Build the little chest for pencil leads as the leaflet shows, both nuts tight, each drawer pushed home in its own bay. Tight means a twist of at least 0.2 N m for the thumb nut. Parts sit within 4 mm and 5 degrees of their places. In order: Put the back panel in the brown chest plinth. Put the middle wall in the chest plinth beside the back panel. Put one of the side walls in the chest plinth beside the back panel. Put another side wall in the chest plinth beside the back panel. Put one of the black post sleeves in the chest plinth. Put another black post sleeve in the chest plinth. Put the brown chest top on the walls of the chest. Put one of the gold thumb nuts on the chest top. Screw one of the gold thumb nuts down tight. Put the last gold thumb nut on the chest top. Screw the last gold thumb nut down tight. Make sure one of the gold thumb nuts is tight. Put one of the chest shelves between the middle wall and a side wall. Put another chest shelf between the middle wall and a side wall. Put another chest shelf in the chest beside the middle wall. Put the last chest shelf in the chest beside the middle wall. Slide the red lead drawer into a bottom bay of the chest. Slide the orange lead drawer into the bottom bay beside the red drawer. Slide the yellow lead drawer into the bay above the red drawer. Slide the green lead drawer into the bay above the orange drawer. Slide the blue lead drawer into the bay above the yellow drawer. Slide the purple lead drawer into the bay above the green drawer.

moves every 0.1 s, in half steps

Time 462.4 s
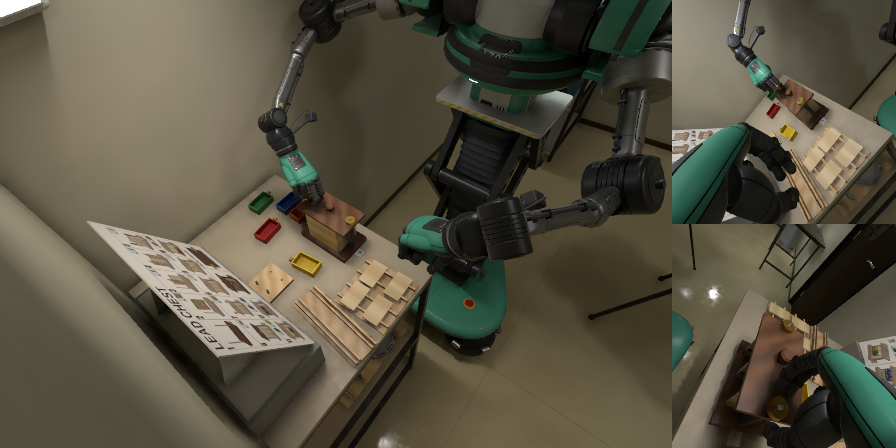C550 R466680425500600499558500418036t515520624i524572625m506572625r490540563l479539556e480603515 L527639339493600494558500418013t515467624i524439625m507439625r490460566l479461560e608618358

Ri499500500l500500502
R500500500500492500500r500500502
R500500500500476500500r500500502l501499503
R500498500502456500500l500500502
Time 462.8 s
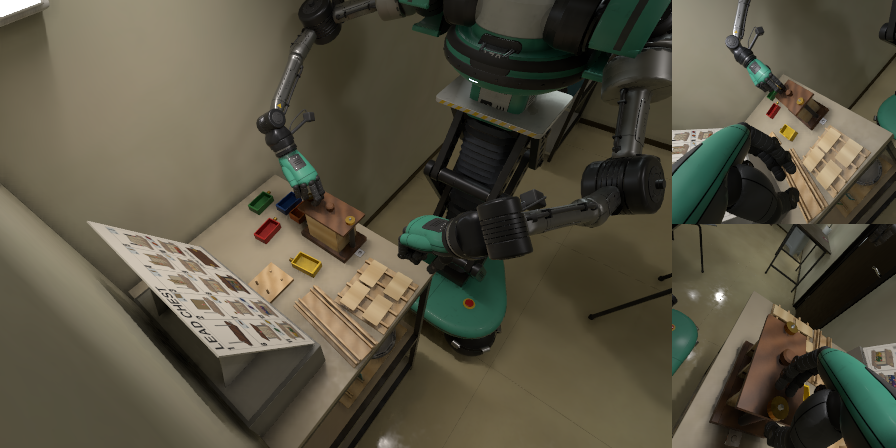C550 R466680425500600499564500423036t515521624i523572625m506572625r490540565l479539558e480604513 L527639339493600494558500418013t515467624i524439625m507439625r490460566l479461560e608618358

R500498500502436500500l500500501
R502500498500424500500
R502500498500422500500
R500500500502422502500
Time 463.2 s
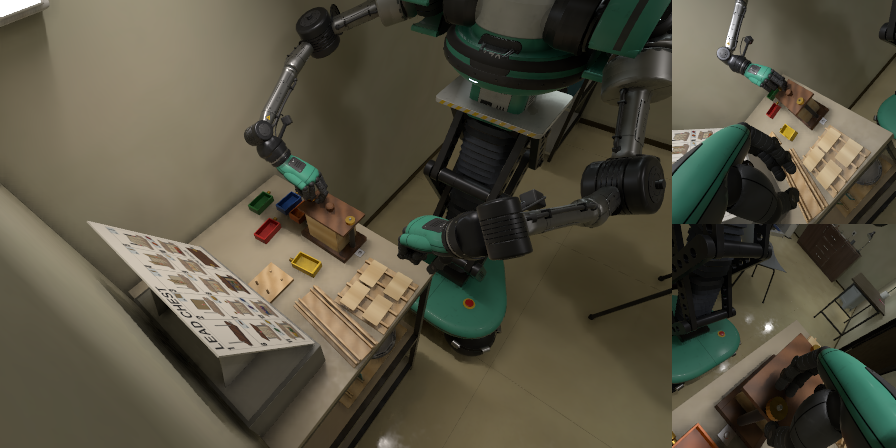C550 R466680425500600499594500466036t515521624i523572625m506572625r490540566l479539560e479607500 L527639339493600494558499418013t515467624i524439625m507439625r490460566l479461560e608618358

R500500500502420502500
R500500500502420502500
R500500500502422502500
R500500500502422502500
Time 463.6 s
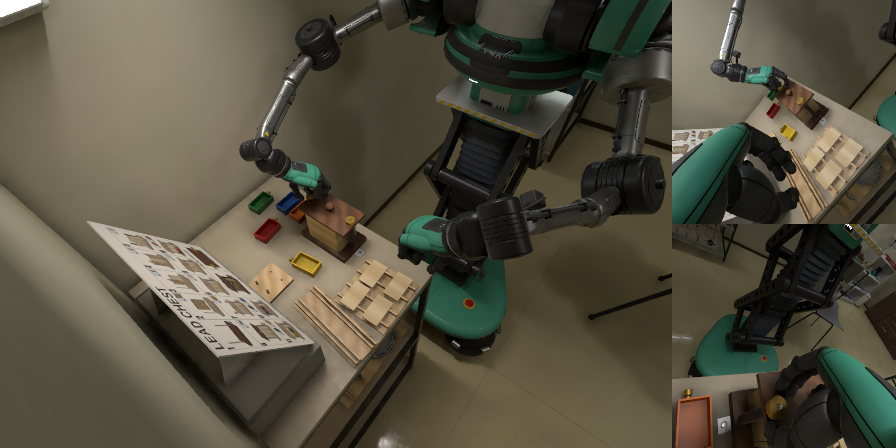C550 R466681425500600499597501524036t515521624i523572625m506572625r490540566l479539560e479608485 L527639339493600494558499418013t515467624i524439625m507439625r490460566l479461560e608618358

R500500500502420502500
R500500500502420502500
R500498500502422502500
R500498500502422502500
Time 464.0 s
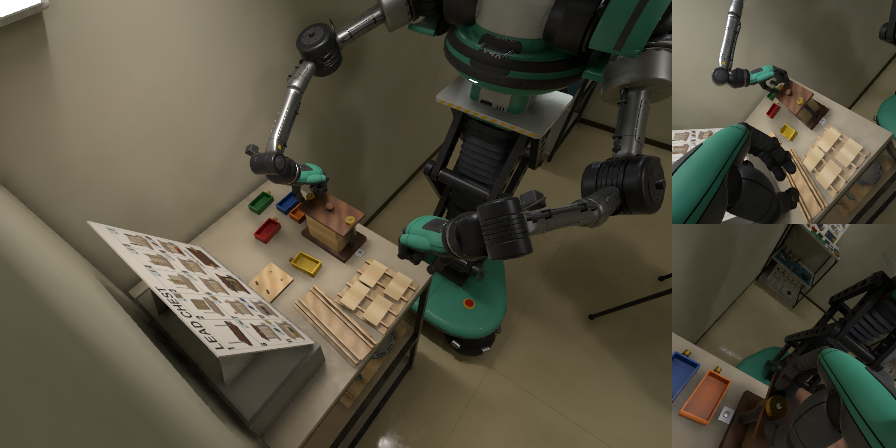C550 R466680425499600499567501574036t515521624i523572625m506572625r490540566l479539560e480607477 L527639339493600494558500418013t515467624i524439625m507439625r490460566l479461560e608618358

R500500500502420502500
R500500500500422502500
R500500500500422502500
R500500502502422502500
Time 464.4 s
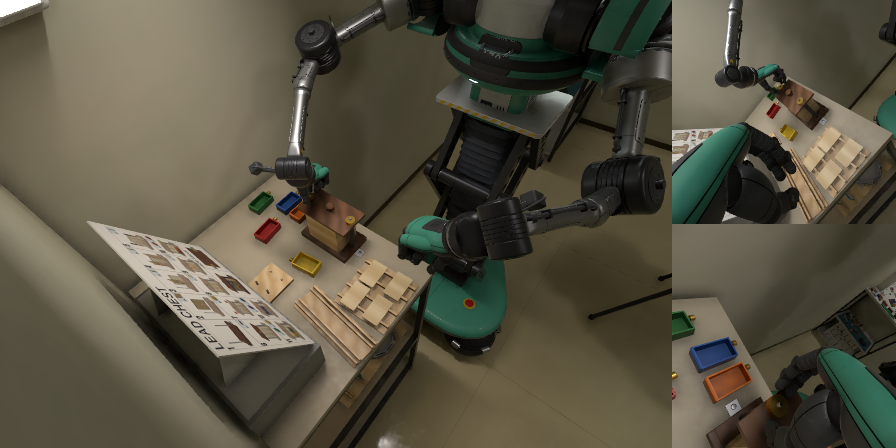C550 R466681425499600499513501599036t515521624i523572625m506572625r490540566l479539560e480604476 L527639339493600494558500418013t515467624i524439625m507439625r490460566l479461560e608618358

R500498502502422502500
R500498500500422500500
R500498500500422500500e490474521
R500500502502424502500
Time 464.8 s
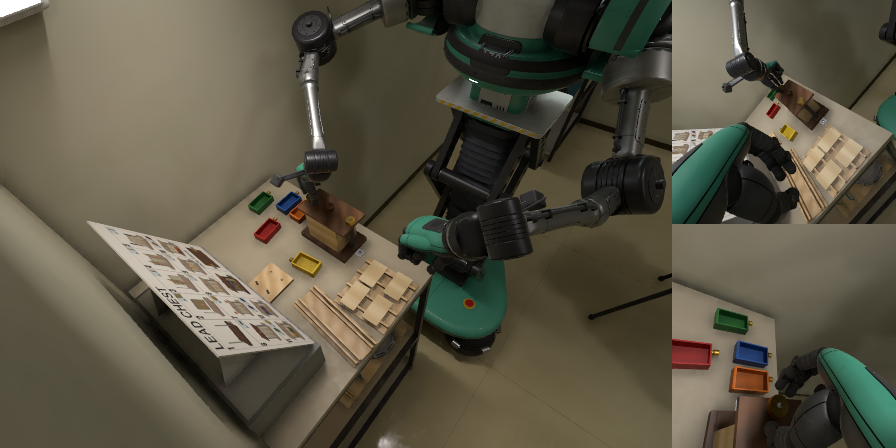C550 R466680425499600499455500589036t515521624i523572625m506572625r490540566l479539560e478600480 L527639339493600494558500418013t515467624i524439625m507439625r490460566l479461560e608618358

R500500502500424502500
R502502502500422500500
R500500500500422500500
R500500500500422502500
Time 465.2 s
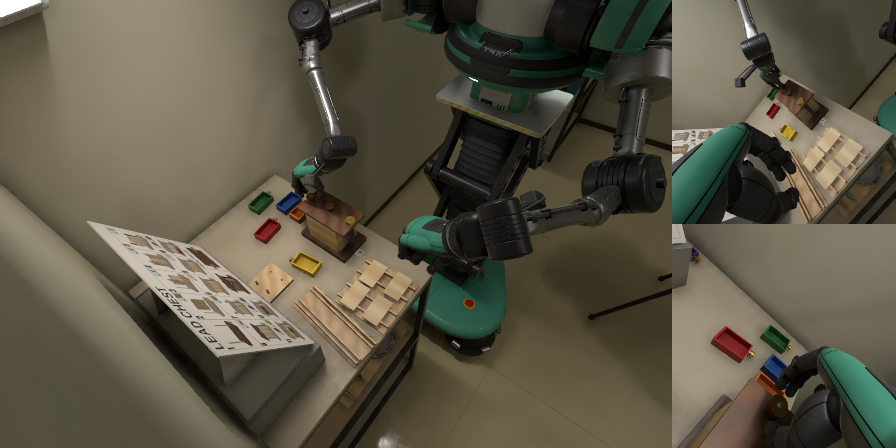C550 R466681425499600499413500549036t515521624i523572625m506572625r490540566l479539560e476595488 L527639339493600494558500418013t515467624i524439625m507439625r490460566l479461560e609618358

R502500500500422502500
R502500502500424500500
R500498502500424500500
R500498500500422500500
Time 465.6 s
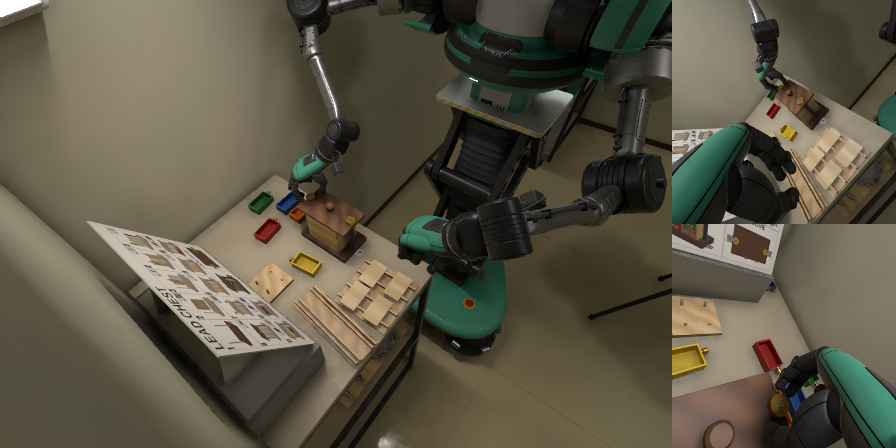C550 R466681425499600499400499492036t515521624i523572625m506572625r490540566l479539560e475591501 L527639339493600494558500418013t515467624i524439625m507439625r490460566l479461560e609618358

R500498500500422500500
R500500502500424500500
R498500502498428500500m501500500
R498498500498438500500
